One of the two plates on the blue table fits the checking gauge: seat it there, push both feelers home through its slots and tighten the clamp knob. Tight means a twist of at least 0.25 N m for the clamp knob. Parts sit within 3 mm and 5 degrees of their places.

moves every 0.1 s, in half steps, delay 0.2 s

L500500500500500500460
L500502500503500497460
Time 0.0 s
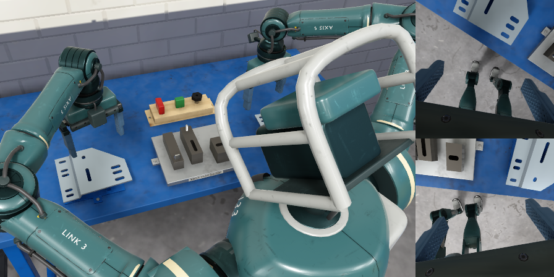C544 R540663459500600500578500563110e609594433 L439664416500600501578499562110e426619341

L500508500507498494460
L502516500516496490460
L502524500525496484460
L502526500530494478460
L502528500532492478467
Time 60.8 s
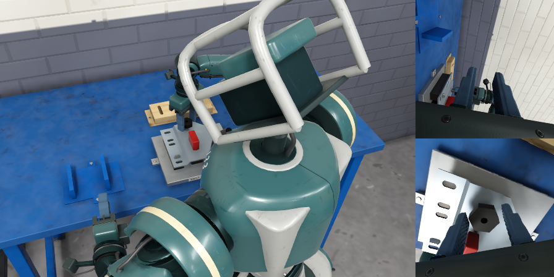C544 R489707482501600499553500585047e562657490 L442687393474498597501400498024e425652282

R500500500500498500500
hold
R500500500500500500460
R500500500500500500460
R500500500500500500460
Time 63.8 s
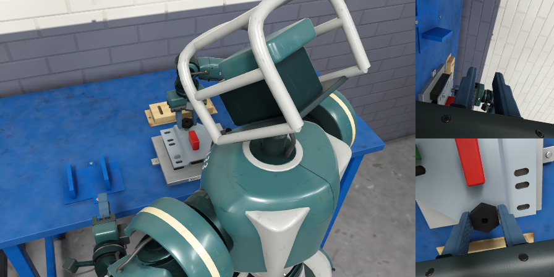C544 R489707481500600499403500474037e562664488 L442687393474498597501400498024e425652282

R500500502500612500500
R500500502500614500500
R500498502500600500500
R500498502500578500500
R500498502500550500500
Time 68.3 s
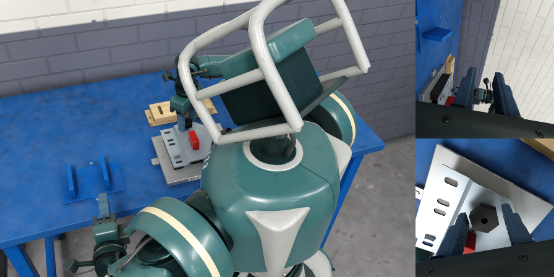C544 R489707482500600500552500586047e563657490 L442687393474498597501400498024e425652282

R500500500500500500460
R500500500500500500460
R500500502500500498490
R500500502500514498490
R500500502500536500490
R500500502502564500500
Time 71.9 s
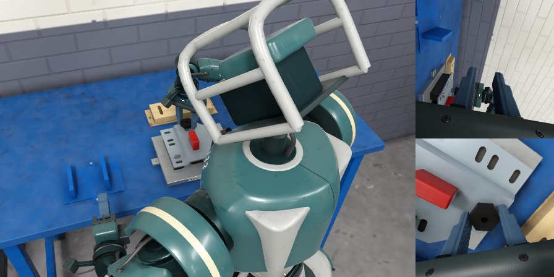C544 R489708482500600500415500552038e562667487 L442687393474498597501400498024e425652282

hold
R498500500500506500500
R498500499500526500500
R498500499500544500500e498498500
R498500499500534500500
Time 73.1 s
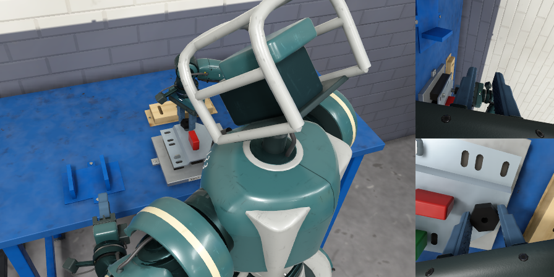C544 R489708482501600500429501570036e562667487 L442687393474498597501400498024e425652282

R500500500
hold
R502490500
R500476500
R500450500e496472509
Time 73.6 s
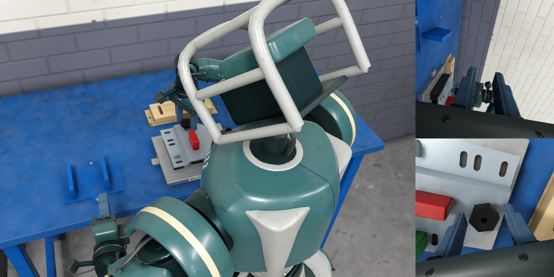C544 R489707482501600500430501571052e561667487 L442687393474498597501400498024e425652282

R498424500e494444516
R500418502e496430517
R500436502e499440513
R500464500e498460507
R500486500
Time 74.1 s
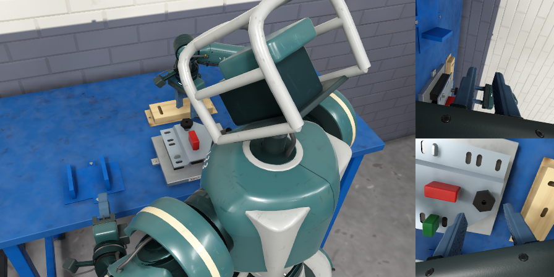C544 R489690482501600500430500571052e560654490 L442687393474498597501400498024e425652282

hold
hold
hold
hold
hold
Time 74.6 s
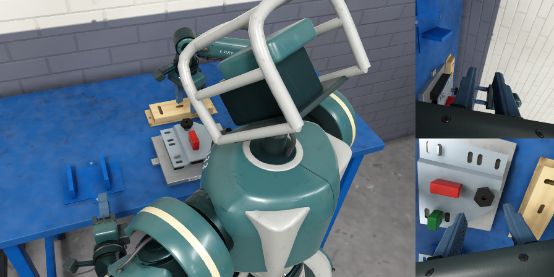C544 R489689482501600500430501571052e560652491 L442687393474498597501400498024e425652282

hold
hold
hold
hold
hold
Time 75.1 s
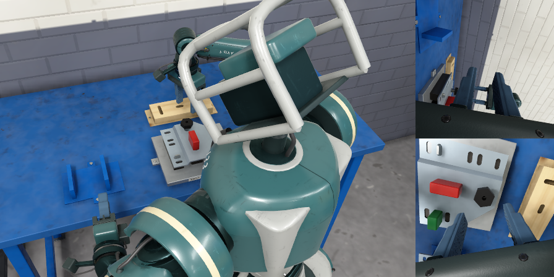C544 R489689482501600500430501571052e560652491 L442687393474498597501400498024e425652282

done
